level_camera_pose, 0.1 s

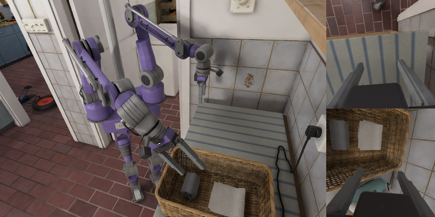R 43 485 364, 61 75 -25, 70 -66 -28, 70. L 162 562 866, 0 100 0, 37 0 93, 71. Camera 715, -5 58 81, 100 8 0
R511621341561575475570434472070 L541640467500600500537500593071

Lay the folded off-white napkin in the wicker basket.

done
